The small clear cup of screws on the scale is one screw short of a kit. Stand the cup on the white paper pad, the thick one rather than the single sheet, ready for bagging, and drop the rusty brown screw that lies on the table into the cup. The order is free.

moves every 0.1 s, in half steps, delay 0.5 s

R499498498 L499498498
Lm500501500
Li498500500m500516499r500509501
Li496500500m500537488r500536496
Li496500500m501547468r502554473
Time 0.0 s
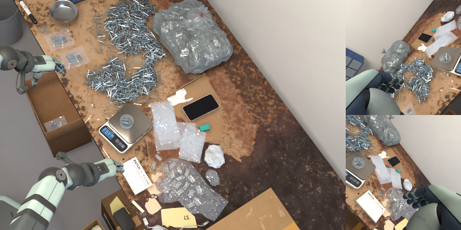C565 R495814335500600500584500554081t513490603i518589604m503589605r489590602e452733263 L446802407500600500416500446081t513510603i518411604m503411605r489410602e358733390

Li497500500m502536463r502544457
Lm501516473r502521462
Lm501504488r501504480
Lm500501494
Lm500500496r500499495
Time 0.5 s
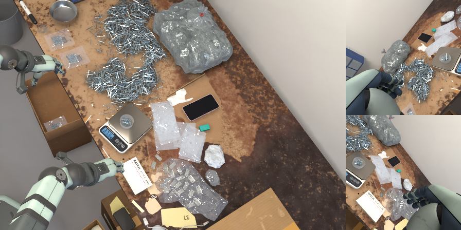C565 R495814335500600500584500554081t513490603i518589604m503589605r489590602e452733263 L446802407500600500416500446069t513510603i514411604m504447593r489446597e358733390

L501514502t500497501i500503501
L507538508500502500500t500493501i500507501
R499500498 L513564518500506500500t500491499i500510498
L519584526500508500500t500489494i500510493
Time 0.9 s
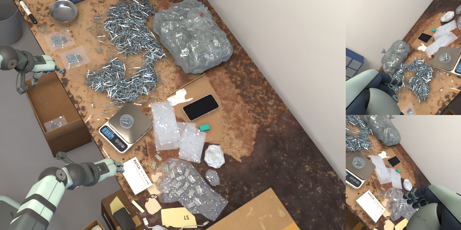C565 R495814335500600500584500554081t513490603i518589604m503589605r489590602e452733263 L446802407500600500416500446061t513511603i513411604m505463565r492467559e358733390

L522596529500508500500t500489489i500509489
L522600526502506499500t500489488i500509489
L521604524502506499500t500490491i500509493
L521604524500508497500t501490496i501510497
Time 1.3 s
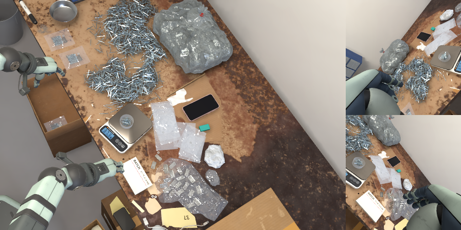C565 R495814334500600500584500554081t513490603i518589604m503589605r489590602e452733263 L448813410499600500414500449048t513502604i513421604m505463563r491466555e361736393

L519606526499508498500t501491498i501510499
L518606527500506500500t501490500i501510500
L519604526502506499500t501491500i501505500e545580525
L521602524500508497500i501505500
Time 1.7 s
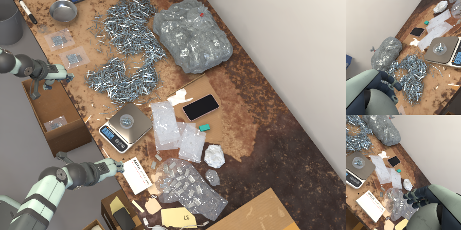C565 R495814335500600500584500554081t513490603i518589604m503589605r489590602e452733263 L453833415499600500412500453030t513490592i513432592m505463563r491466555e371746400

L518590521499508498500t500497500i500501500
L516578515500508500500t500501498i501508497m500500499r500500499
L511560509502506499500t500504500i500502500m501500500r500501500
L507540505502504499500t500501500
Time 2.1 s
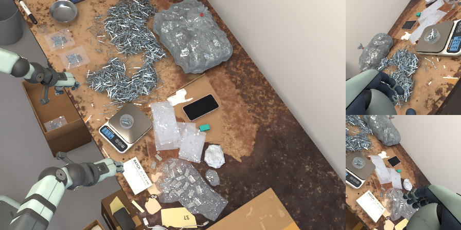C565 R495814335500600500584500554081t513490603i518589604m503589605r489590602e452733263 L457856421499600500409499458013t514479591i514443592m505463563r491466555e381762406

L504520502t500497499i500502500
L502506499t501488495i502510495m500500498r500499498
Lt500498500i500499500m499500500r500499500
Lr500500501
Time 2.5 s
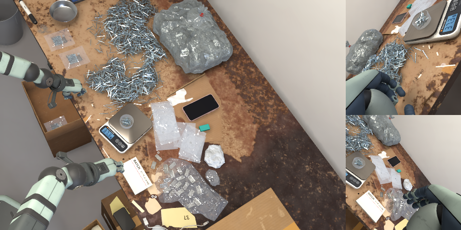C565 R495814335500600500584500554081t513490603i518589604m503589605r489590602e451733263 L461876426500600500407500463010t514478590i515448591m505463562r491466555e388776408

hold
Li499497501
hold
L497496497
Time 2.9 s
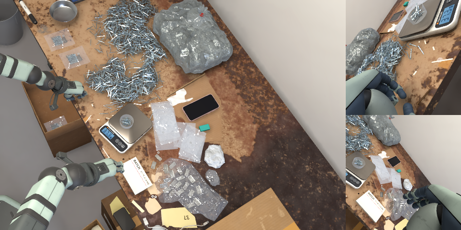C565 R495814335500600500584500554081t513490603i518589604m503589605r489590602e451733263 L462877426500600500407500464000t515470588i516453589m506463561r491466554e389778408

hold
hold
hold
L500500497
L500504494
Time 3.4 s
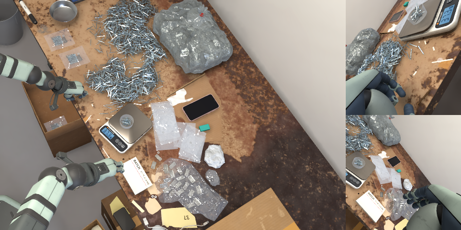C565 R495814335500600500584500554081t513490603i518589604m503589605r489590602e451733263 L462877426500600500407500464008t514475590i515446591m505463562r491466556e389778408

L501506492
L501506492
L501504492500502500500
L501504492
L501506492
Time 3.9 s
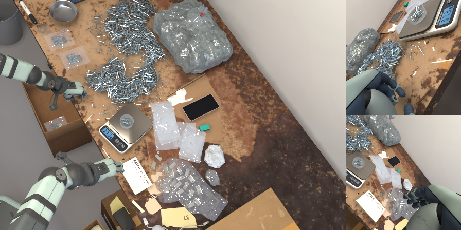C565 R495814335500600500584500554081t513490603i518589604m503589605r489590602e451733263 L462878425500600500407500464008t514475590i515446591m505463562r491466556e390778408

L501506492
L501506492
L502506490
L503506492
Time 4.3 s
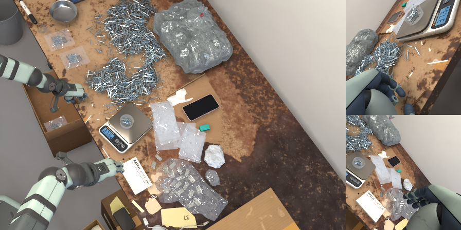C565 R495814335500600500584500554081t513490603i518589604m503589605r489590602e451733263 L462879424500600500407500464008t514475590i515446591m505463562r491466556e390779407

L502506493
L499506493
L498506494
L497506497
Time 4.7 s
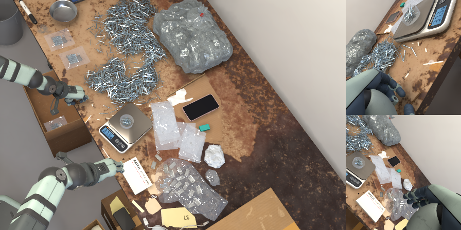C565 R495814335500600500584500554081t513490603i518589604m503589605r489590602e451733263 L463881422500600500407500464008t514475590i515446591m505463562r491466556e392781407

L499506498
L499504498
L499504498
L500504500
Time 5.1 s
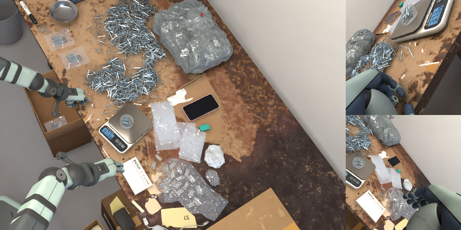C565 R495814335500600500584500554081t513490603i518589604m503589605r489590602e451733263 L463883421500600500407500464008t514475590i515446591m505463562r491466556e392782407

L497504500
L499498498
Lt500501500
hold
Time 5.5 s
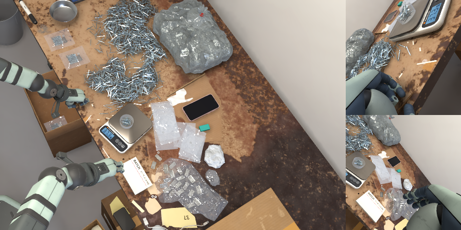C565 R495814335500600500584500554081t513490603i518589604m503589605r489590602e451733263 L464884421500600500407500464007t514475590i515446591m505463562r491466556e393783407

Li500499501
hold
hold
Lt500497500i500502500
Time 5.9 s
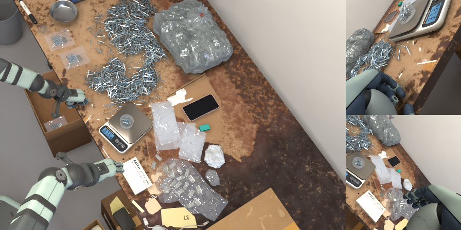C565 R495814335500600500584500554081t513490603i518589604m503589605r489590602e452733263 L464884421500600500407500464008t514475590i515447591m505463562r491466556e393783406

Lt500495500i500505500
hold
Li500505500
Li500505500
Lt500498500
Lt500497500i500504500
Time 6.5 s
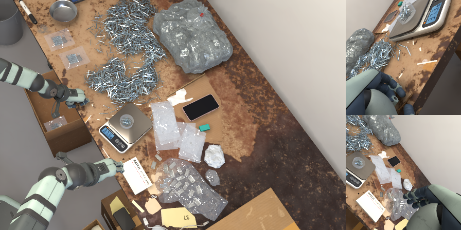C565 R495814335500600500584500554081t513490603i518589604m503589605r489590602e451733263 L464884421500600500407500464004t514472590i515449591m505463562r491466556e393783406

Lt500497500i500504500
Lt500496500
Lt500496500
L497500500t500500499i500501500
